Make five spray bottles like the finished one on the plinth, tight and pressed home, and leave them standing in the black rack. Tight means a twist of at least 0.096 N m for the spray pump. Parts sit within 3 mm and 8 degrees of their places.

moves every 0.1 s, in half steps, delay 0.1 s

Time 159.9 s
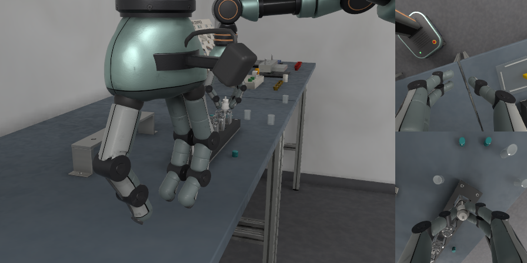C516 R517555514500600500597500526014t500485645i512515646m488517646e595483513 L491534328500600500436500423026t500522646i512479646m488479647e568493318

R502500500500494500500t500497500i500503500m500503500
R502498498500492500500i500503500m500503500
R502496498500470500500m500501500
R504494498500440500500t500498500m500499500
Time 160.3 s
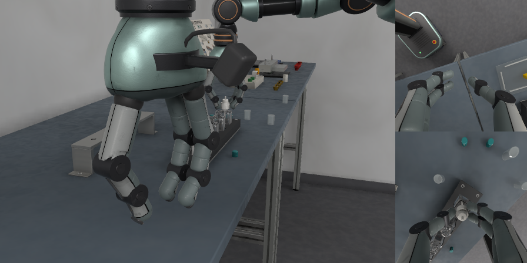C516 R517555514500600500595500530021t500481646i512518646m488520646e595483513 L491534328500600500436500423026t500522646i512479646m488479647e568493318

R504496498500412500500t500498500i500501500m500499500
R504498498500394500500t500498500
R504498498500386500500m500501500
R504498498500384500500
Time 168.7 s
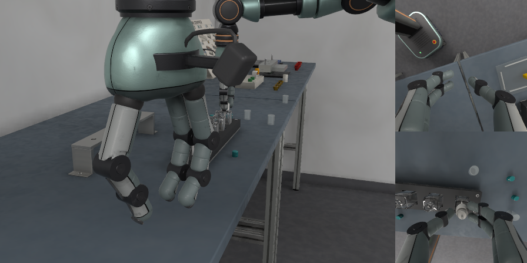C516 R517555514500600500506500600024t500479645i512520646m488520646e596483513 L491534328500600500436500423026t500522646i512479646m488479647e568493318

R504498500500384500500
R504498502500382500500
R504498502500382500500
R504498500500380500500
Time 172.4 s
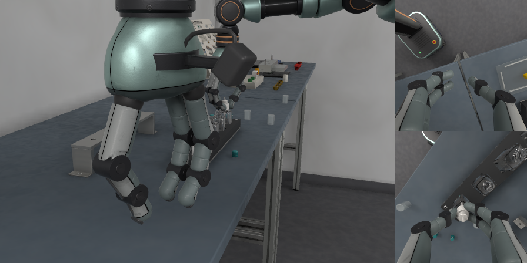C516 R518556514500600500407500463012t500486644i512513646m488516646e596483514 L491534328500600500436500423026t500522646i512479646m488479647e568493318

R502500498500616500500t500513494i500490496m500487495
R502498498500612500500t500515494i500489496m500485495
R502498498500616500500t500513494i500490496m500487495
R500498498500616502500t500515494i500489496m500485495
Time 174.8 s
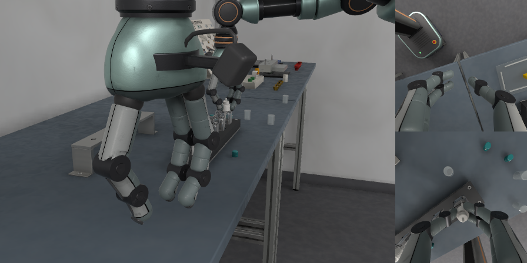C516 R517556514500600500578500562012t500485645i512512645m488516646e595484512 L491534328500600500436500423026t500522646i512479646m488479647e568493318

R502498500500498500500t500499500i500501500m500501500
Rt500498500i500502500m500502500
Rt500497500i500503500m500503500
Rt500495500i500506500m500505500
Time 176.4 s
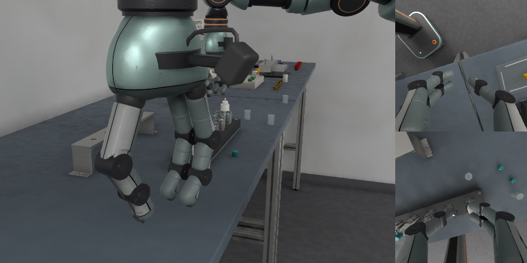C516 R508545510499600500549501587029t500477645i512522646m488523647e590484512 L491534328500600500436500423026t500522646i512479646m488479647e568493318

R415486458502400500500
R419488461502400498500
R417490460500396500500
R415494460500396500500
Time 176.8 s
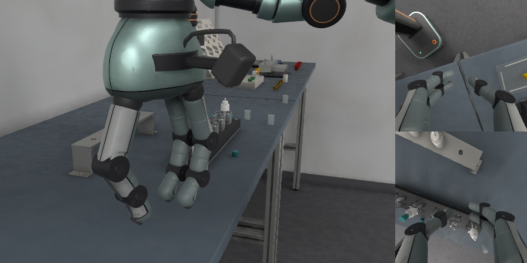C516 R489542501500600500478500598029t500477645i512522646m488523647e571492497 L490534328500600500436500423026t500522646i512479646m488479647e568493318

R411496460500394500500
R411498458502394500500
R415502460502398502500
R425508463500406500500
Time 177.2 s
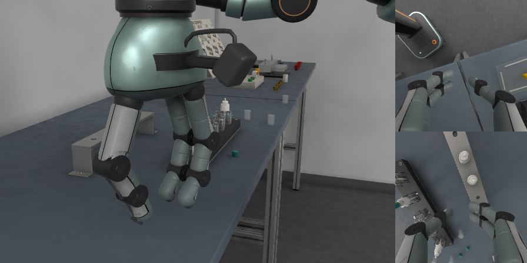C516 R470542492500600500416500555029t500477645i512522646m488523647e551489484 L490534328500600500436500423026t500522646i512479646m488479647e568493318

R444512473500428500500
R465512483500456502500
R485510493500478502500
hold
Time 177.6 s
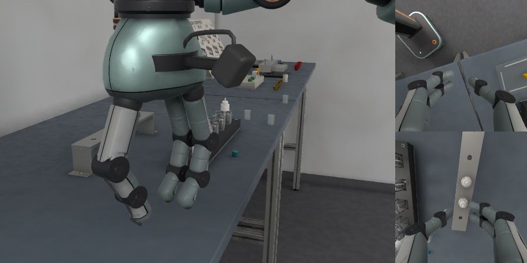C516 R459545487500600500401500512029t500477645i512522646m488523647e539483478 L490534328500600500436500423026t500522646i512479646m488479647e568493318

R502498502500498502500
hold
hold
R502506500
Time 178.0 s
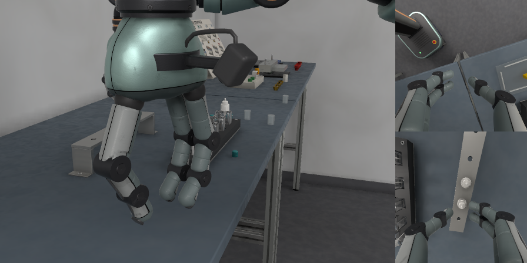C516 R459545487500600500400500510029t500477645i512522646m488523647e538483478 L491534328500600500436500423026t500522646i512479646m488479647e568493318

R504514502
R504528502
R504542502
R502542502
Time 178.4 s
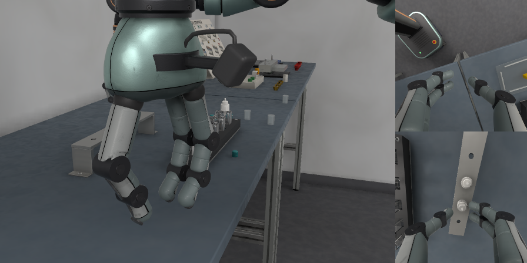C516 R459550487500600500401500510029t500477645i512522646m488523647e538483478 L491534328500600500436500423026t500522646i512479646m488479647e568493318

R502530502
R502516500
hold
hold
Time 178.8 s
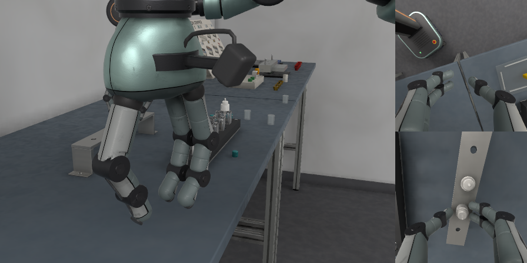C516 R459556488500600500401500510029t500477645i512522646m488523647e537482477 L490534328500600500436500423026t500522646i512479646m488479647e568493318

Ri500499500m500499500
Rt500504500i500495500m500495500
hold
Rt500504501m500495500
Rt500504501i500495500m500495500
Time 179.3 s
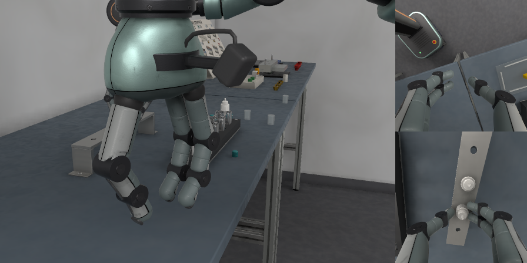C516 R459556488500600500401500510022t500480645i512518646m488519647e537482477 L491534328500600500436500423026t500522646i512479646m488479647e568493318

Rt500504500m500495500
Rt500505500i500495500m500495500
Rt500501500i500499500m500499500
Rt500506498i500496499m500496499
Rt500511495i500493497m500493497
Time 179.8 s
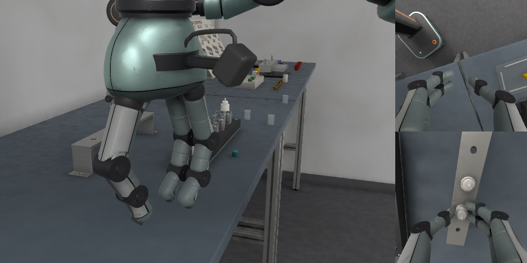C516 R459556488499600500401499510016t500482646i512515647m488515647e537482477 L491534328500600500436500423026t500522646i512479646m488479647e568493318

Rt500514494i500490496m500490496
R502492500
R502482500i500489496m500490496
R504464500
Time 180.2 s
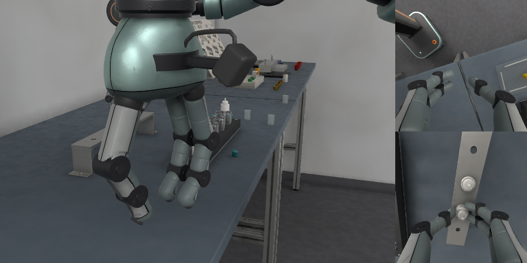C516 R459555488500600500401500510013t500484645i512515647m488515647e537482477 L490534328500600500436500423026t500522646i512479646m488479647e568493318

R504448500
R508434501500492500500
R514430503500478500500
R534444507500448498500
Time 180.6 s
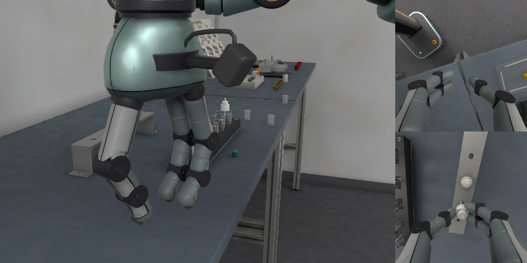C516 R459546488499600500400499508013t500484645i512514646m488514646e539483478 L491534328500600500436500423026t500522646i512479646m488479647e568493318

R555464511500416498500
R567480514500396498500
R571486516500390498500
R569488516500390498500
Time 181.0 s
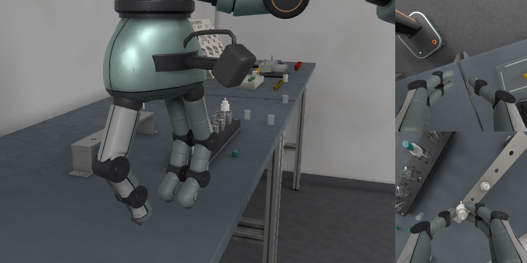C516 R469537490499600500411500455013t500484645i512514646m488514646e548488482 L490534328500600500436500423026t500522646i512479646m488479647e568493318

R569492514500388498500
R569494514500388498500
R569494514500390498500
R569496514500388498500
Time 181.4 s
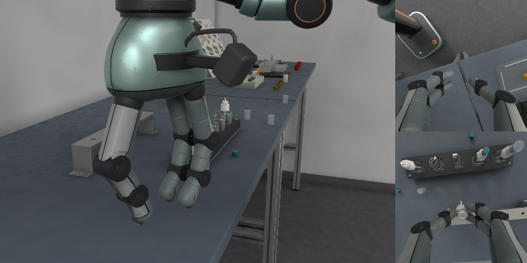C516 R483535493500600501472500404013t500484645i512514646m488514646e562492488 L491534328500600500436500423026t500522646i512479646m488479647e568493318

R567498514500392498500
R571500514500388498500
R571502514498388500500
R565504514498396500500
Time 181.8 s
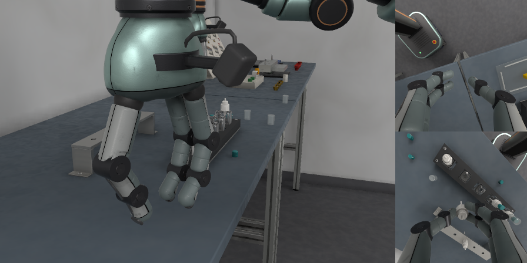C516 R498535496500600501551501414013t500484645i512514646m488514646e576493496 L491534328500600500436500423026t500522646i512479646m488479647e568493318

R561508514500402498500
R547510510500422498500
R528512504500452500500
R514510501500476500500
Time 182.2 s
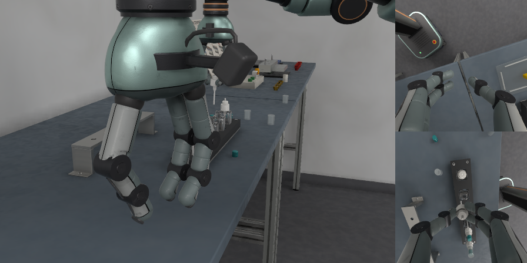C516 R510537499500600500594500467013t500484645i512514646m488514646e589489506 L491534328500600500436500423026t500522646i512479646m488479647e568493318

hold
hold
R502498500500500500500
hold
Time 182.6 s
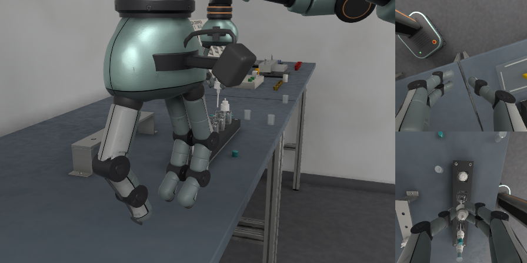C516 R512538499500600500597500477013t500484645i512514646m488514646e591488506 L490534328500600500436500423026t500522646i512479646m488479647e568493318

hold
R504500498
R504504496
R504508496
R504510500
R504510500
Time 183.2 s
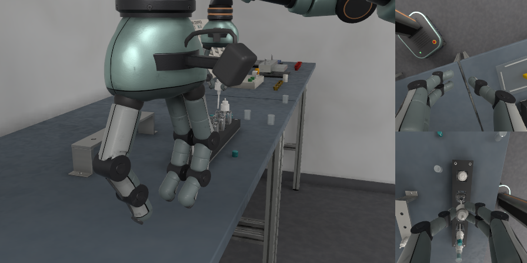C516 R512539499500600500597500477013t500484645i512514646m488514646e591489506 L491534328500600500436500423026t500522646i512479646m488479647e568493318

R502510500
R502510500
R500510500
R502510500
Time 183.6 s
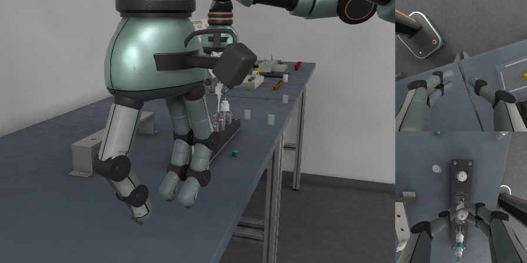C516 R512542499500600500597500477013t500484645i512514646m488514646e592489504 L491534328500600500436500423026t500522646i512479646m488479647e568493318

R502510500
R502510500
R502510500
R502510500
